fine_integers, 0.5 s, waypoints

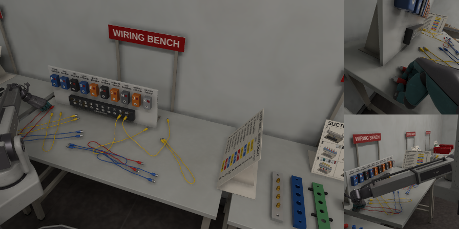R 563 593 -4, 40 17 -90, 39 -92 0, 0, tips 18 33 103, 19 61 104, 6 37 87, -8 31 78, -18 32 70. Base. Camera -165 -916 1047, 68 45 -58, 58 -81 6
56291,59257,-435,-29210,-5939,-6744,46,1832,3325,10317,1857,6076,10374,632,3666,8692,-827,3148,7845,-1779,3210,7012,0,0,0

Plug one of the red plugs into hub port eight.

56359,59239,1325,-29219,-5943,-6734,0,1818,3635,10217,1910,5712,10244,633,3458,8279,-827,3048,7495,-1679,3110,6612,-3,6,-1
